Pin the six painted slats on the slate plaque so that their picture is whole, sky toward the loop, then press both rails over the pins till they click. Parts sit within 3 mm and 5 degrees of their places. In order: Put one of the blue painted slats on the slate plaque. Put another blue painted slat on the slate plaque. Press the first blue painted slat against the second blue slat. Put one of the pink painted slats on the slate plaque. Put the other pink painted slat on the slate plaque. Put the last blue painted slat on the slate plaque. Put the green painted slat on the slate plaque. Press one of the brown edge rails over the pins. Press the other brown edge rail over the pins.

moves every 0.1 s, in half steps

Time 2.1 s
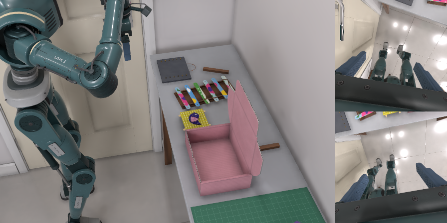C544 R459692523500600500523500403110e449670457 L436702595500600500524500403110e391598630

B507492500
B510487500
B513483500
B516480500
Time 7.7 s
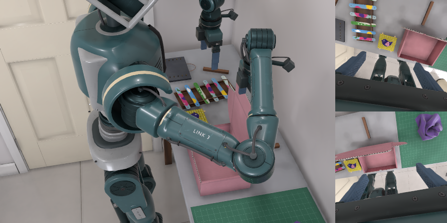C544 R554692449500600501523501403110e544670383 L531702521500600500524500403110e485598555

B503496500
B503497500
B502497500
hold
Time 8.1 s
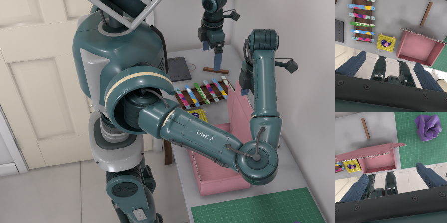C544 R555692448500600501523500403110e545670381 L532702520500600500524500403110e487598554

B501499500
hold
hold
hold
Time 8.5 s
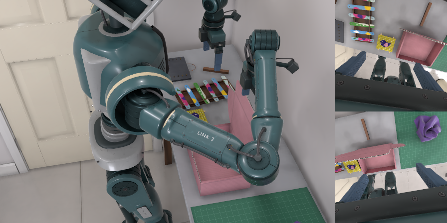C544 R556692448500600501523500403110e545670381 L533702520500600500524500403110e487598554

hold
hold
hold
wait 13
L497504512500506500496e501506521
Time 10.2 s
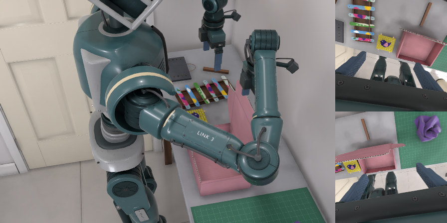C544 R556692448500600501523501403110e545670381 L533702520500600500523500403110e487598554

L492508523500514500491e503514544
L490510529500518500500e502520556
L492510531500520500494e499522558
L489512532500520500500e497526557
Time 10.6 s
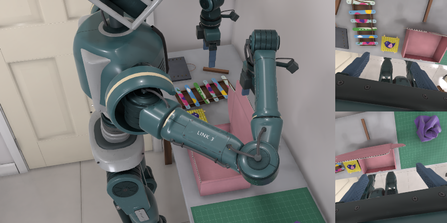C544 R556692448500600501523501403110e545670381 L531705526500600500510500400095e488602565

L488514536500522500492e497530559
L488518538500526500500e496534561
L485522540500528500492e494538563
L485526542500530500500e491544564
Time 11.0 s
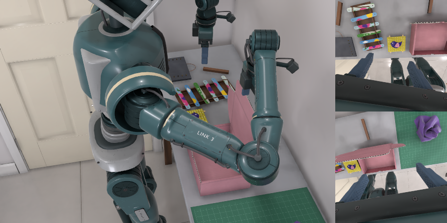C544 R556692448500600501523501403110e545670381 L527709535500600500489500401079e486609579

L484528543502532501491e490550563
L486532546502534501500e488554561
L488534544500536500491e485556558
L489536541500536500500e483562558
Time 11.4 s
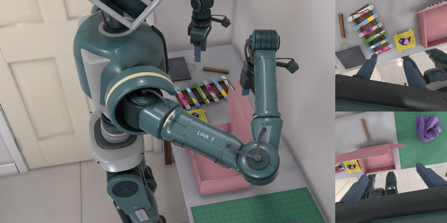C544 R556692448500600501523501403110e545670381 L524716545500600500463500407061e483621593

L488538538502534501492e483568556
L488542536502534501500e483566547
L489544532500534500493e484560537
L492544529500532500500e483556533
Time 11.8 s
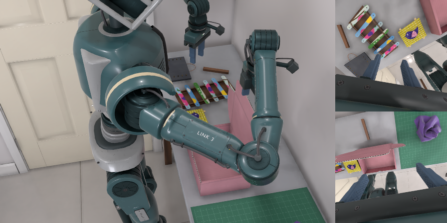C544 R556692448500600501523501403110e545670381 L522725552500600500440500420047e479636603

L493540525501528498495e485554525
L494540523501526498500e487548519
L492538521500524500496e485544519
L495536517500520500500e490542514
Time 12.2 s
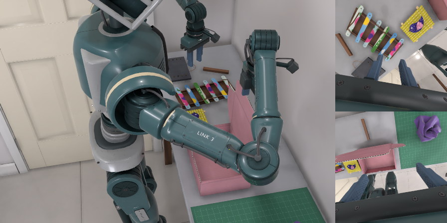C544 R556692448500600501523501403110e545670381 L520734557500600500426500433038e475647608

L496532514500518500497e494538509
L497530512500518500500e489536512
L497526512500516500500e492534506
L498516508e492518506
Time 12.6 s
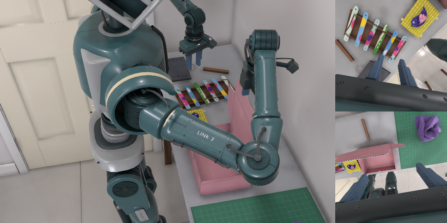C544 R556692448500600501523500403110e545670381 L519740560500600500418500442035e474655610

hold
hold
hold
L499516502500504500500e502514501
L499534504500510500500e504530501
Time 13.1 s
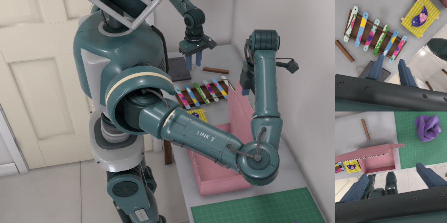C544 R556692448500600501523501403110e545670381 L519742560500600500418500443035e473656611

L498552506500512500500e506538502
L500564508500514500500e506548502
Re500502500 L499578510500518500500e504558501
L499586510501520498500e507554498
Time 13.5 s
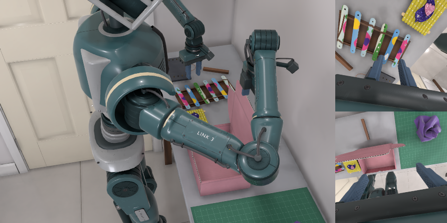C544 R556692448500600501523501403110e546670381 L519756562500600500412500453035e474667611

L500580508501518498500
L498570508500516500500
L498556508500514500500
L498542506500510500500
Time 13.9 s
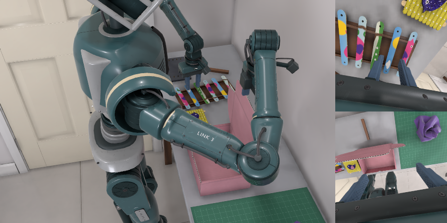C544 R556692448500600501523500403110e546670381 L519771564500600500407500464035e478674610

L499522502
hold
hold
hold
L500508500
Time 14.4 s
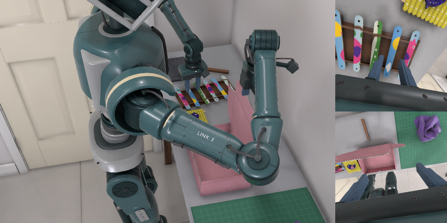C544 R556692448500600501523500403110e546670381 L519774564500600500406500466035e479675609

L500518500
L499528502e497524497
L499534502
L498532501
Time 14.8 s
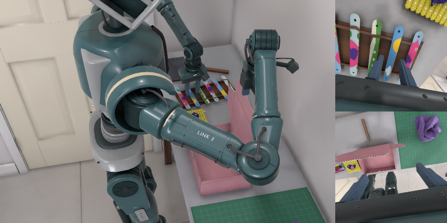C544 R556692448500600501523501403110e545670381 L519780564500600500406500466035e479679608

L498522499501502498500
L500510500
L500504500
hold
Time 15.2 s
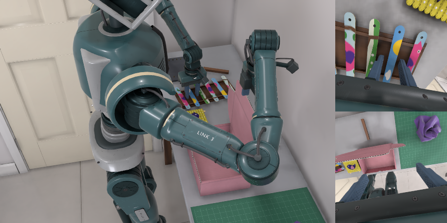C544 R556692448500600501523500403110e545670381 L519783564500600501406501467035e480681608

L500500500500500500496
hold
hold
L500500500500500500496
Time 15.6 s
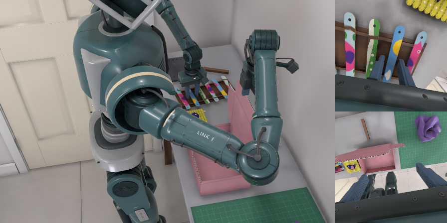C544 R556692448500600501523500403110e545670381 L519783564500600501406501467027e480681608

hold
L500500500500500500496
hold
L500500500500500500496
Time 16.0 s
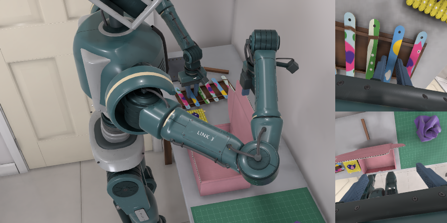C544 R556692448500600501523500403110e545670381 L519783564500600501406501467019e480681608

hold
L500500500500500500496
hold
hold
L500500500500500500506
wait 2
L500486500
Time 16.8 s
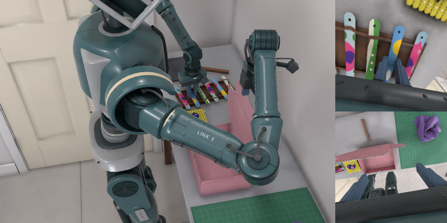C544 R556692448500600501523500403110e545670381 L519783564500600501406501467017e480681608

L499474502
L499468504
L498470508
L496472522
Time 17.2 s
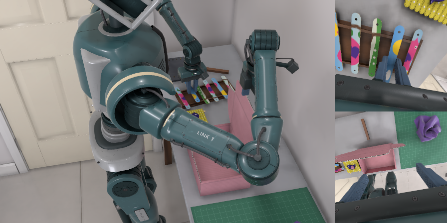C544 R556692448500600501523501403110e545670381 L518777565501600501406501467018e477678609

L494476540499502502500
L491478566500506500500
L487482588500508500500
L487488598500510500500
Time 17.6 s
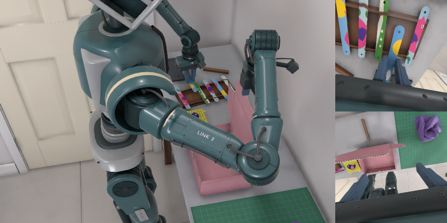C544 R556692448500600501523501403110e545670381 L516772579500600500405500470017e466673612

L488496602500510500500
L487502598500508500500
L487506588500508500500
L491510574500508500500
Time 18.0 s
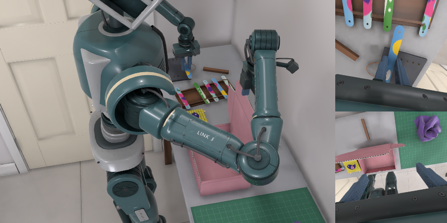C544 R556692448500600501523501403110e545670381 L513772599500600500403500477017e455672613

L491512564502506501500
L493514552502504501500
L493514542500504500500
L495512534
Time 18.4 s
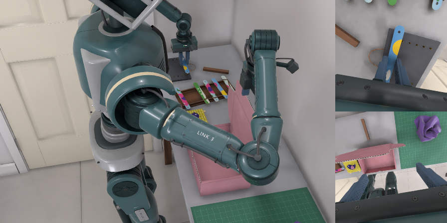C544 R556692448500600501523501403110e545670381 L511775611500600500402500480017e454672613

L497510528
L498506514e504496501
L499502504e502492501
hold
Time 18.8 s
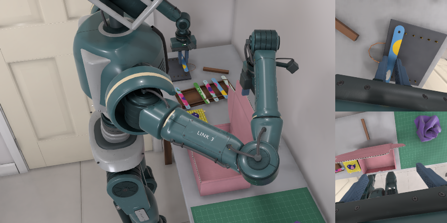C544 R556692448500600501523500403110e545670381 L511776615500600500402500481017e455672613

hold
L500506500500502500500
L500512500
L499518502
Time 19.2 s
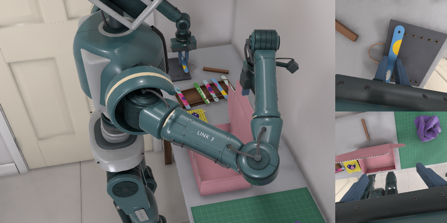C544 R556692448500600501523500403110e545670381 L511777615500600500402500482017e456672613

L499522504
L501520502
L500512500
L500506500e496508499
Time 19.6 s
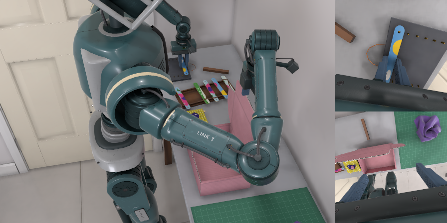C544 R556692448500600501523500403110e545670381 L511781616500600500402500482017e458673613

hold
hold
hold
L500502500
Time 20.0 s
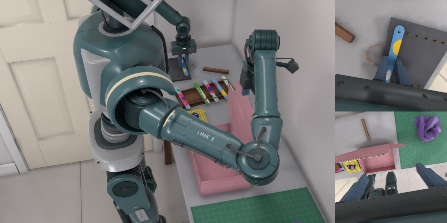C544 R556692448500600501523501403110e545670381 L511782616500600500402500482017e458674613

L500504500
L500506500500502500500
L500506500500502500514
L500504500500500500510
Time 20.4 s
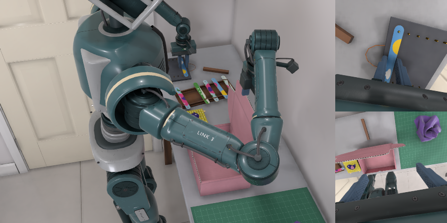C544 R556692448500600501523500403110e545670381 L511783616500600500402500482024e458675613

hold
hold
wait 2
L500488500
L500476500500500500503
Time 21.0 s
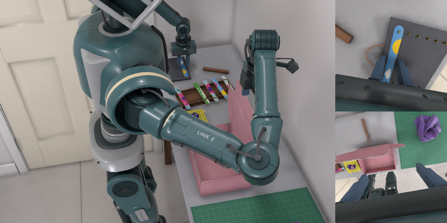C544 R556692448500600501523500403110e545670381 L511782616500600500402500482027e458674613

L500472500
L501474498
L503478497
L506482491
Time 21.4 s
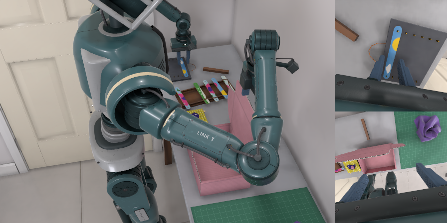C544 R556692448500600501523500403110e545670381 L511776615500600500402500482030e454673613

L517482482500498500500
L529482470500496500503
L543484455500494500500
L554484444500492500503
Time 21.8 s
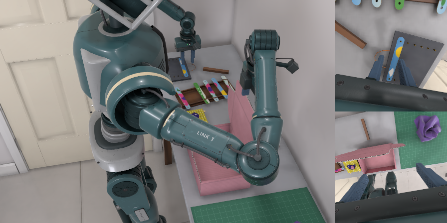C544 R556692448500600501523500403110e545670381 L517772609500600500402500479033e457673613

L563486434500490500500e562504493
L566492429500490500500e571502490
L569496427500490500500
L568500429500490500500
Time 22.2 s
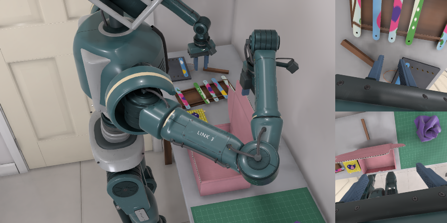C544 R556692448500600501523500403110e545670381 L532770594500600500404501472034e472674611

L566508429500490500500
L566514429500490500500
L559518439500492500500
L546520452500494500500e556514469
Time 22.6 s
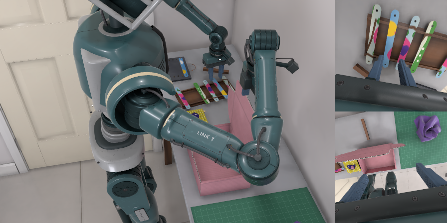C544 R556692448500600501523500403110e545670381 L546773579500600501406500465034e489678605

L527522470
L512522487501498498500
L503528495
L500530500
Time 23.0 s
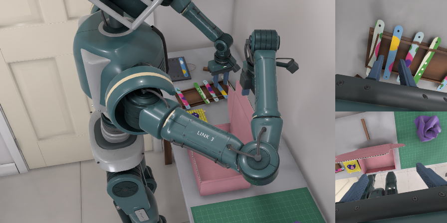C544 R556692448500600501523500403110e545670381 L550778575500600501407501463034e494681601

L500524500
L500516500
L500510500
L500508500
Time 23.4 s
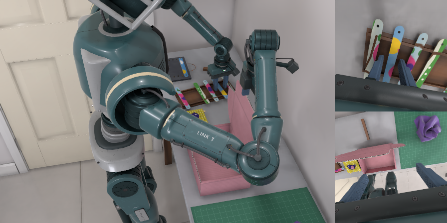C544 R556692448500600501523500403110e545670381 L550782575500600501407501463034e495683600

hold
hold
L500500500500500500496
hold
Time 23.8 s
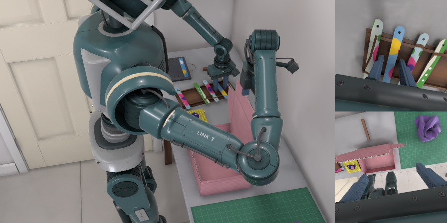C544 R556692448500600501523500403110e545670381 L550783575500600501407501463030e495684600

L500500500500500500496
hold
L500500500498500499496
hold
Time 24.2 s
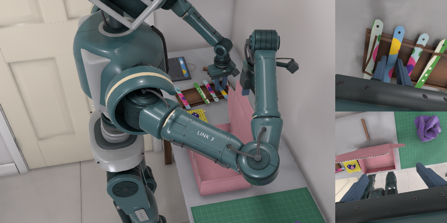C544 R556692448500600501523500403110e545670381 L550783575501600500407501464022e495684600

L500500500500500500496
hold
L500500500500500500496
hold
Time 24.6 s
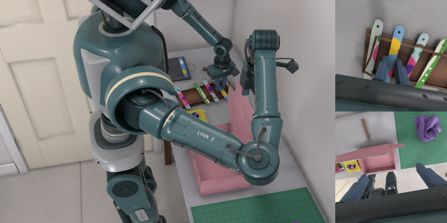C544 R556692448500600501523500403110e545670381 L550783575501600500407501464018e495684600

hold
hold
L500492500
L498484499
L500478500
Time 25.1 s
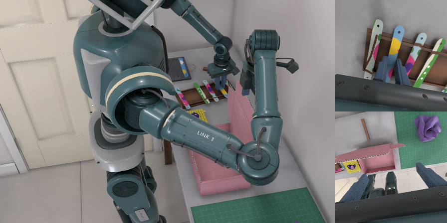C544 R556692448500600501523500403110e545670381 L550781575501600500407501463017e494683600

L500478500
L499480502
L497484503
L489484510499502502500
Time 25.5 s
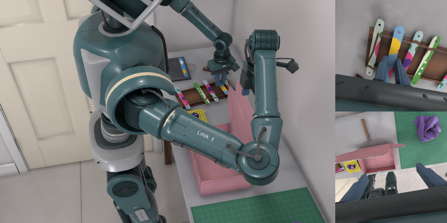C544 R556692448500600501523501403110e545670381 L549777575501600500407501464017e493681602

L481482518
L467482531500504500500e467476522
L453482544500506500500e451476528
L440484556500508500500
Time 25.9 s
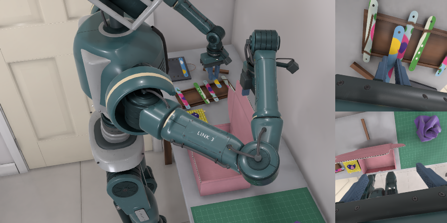C544 R556692448500600501523501403110e545670381 L541773583500600500406500467017e485676606

L434490563500508500500
L429494566500510500500
L428496568500510500500
L426502569500510500500
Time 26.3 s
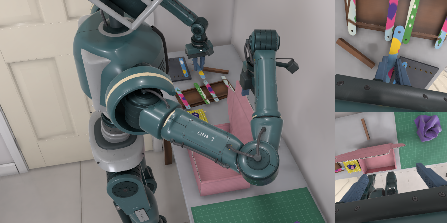C544 R556692448500600501523501403110e545670381 L525771598501600500403501474017e468674612

L425506571499510502500
L426510569499508502500
L434514563502508501500
L448516548502506501500
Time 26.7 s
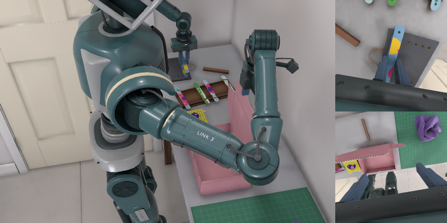C544 R556692448500600501523501403110e545670381 L510774612500600500402500480017e453672613

L465516532500504500500
L483520516
L494524507
L498524499
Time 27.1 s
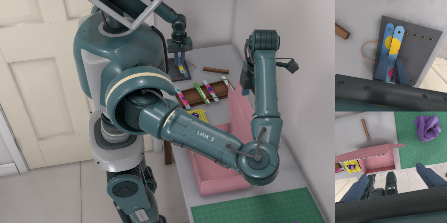C544 R556692448500600501523500403110e545670381 L506778615500600500402500482017e451673613

L500520500
L500514500
L500508500
L500504500
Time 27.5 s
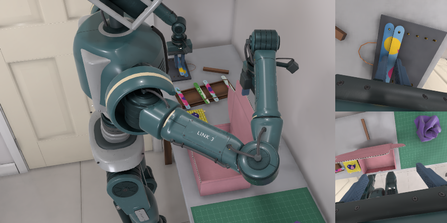C544 R556692448500600501523500403110e545670381 L506781615500600500402500482017e453674613

hold
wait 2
L501502498
L501506498500502500500
L500508500
